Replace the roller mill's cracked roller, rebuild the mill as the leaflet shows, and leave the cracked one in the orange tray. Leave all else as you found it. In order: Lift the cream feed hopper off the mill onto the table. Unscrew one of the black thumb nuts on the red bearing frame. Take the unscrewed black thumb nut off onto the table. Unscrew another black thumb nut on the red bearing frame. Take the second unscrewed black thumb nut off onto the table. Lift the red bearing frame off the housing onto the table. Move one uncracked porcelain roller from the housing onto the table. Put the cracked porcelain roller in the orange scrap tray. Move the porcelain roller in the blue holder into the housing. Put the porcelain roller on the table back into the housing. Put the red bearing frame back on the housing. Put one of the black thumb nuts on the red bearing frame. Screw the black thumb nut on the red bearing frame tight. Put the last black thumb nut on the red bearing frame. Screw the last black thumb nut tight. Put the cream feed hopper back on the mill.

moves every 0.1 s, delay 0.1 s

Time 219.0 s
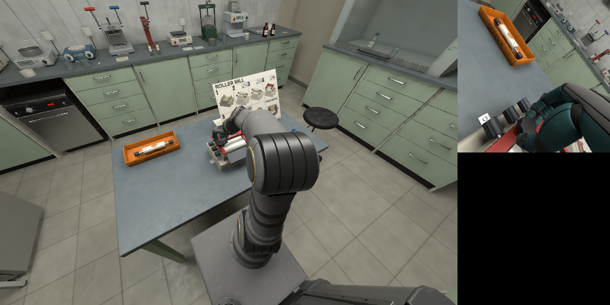C550 R489624370500600503432498573020t512523604i518556605m503555605e520548281 E471550

R499500501501544500500
R499500501501543500500
R499500501501544500500
R500500501501547500500t504512497m500496499
R500500501501552499500
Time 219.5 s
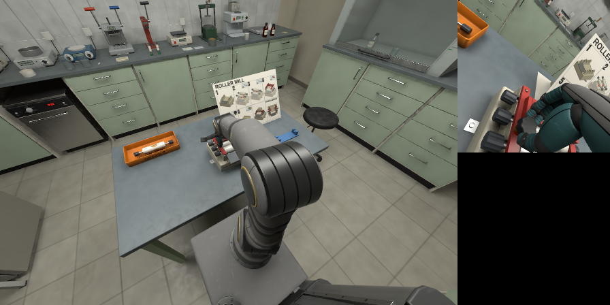C550 R490624371502600501488499599020t511523604i518557605m503556605e517548275 E471550

R500500502501558499500
R500500502501564499500
R500499502501569499500e503512562
R500499502501571498500
R500500502500572498500
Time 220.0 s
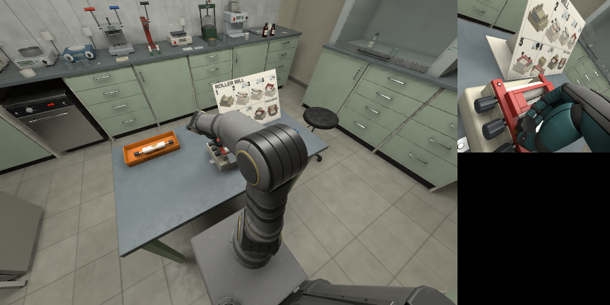C550 R492624371502600500564499577020t512524604i518557605m503556605e517549288 E471550

R500500501500571498500
R500500501499571499500
R500500500499571499500
R501500500498572499500t506511497e482531537
R500500500498562499500e482525525
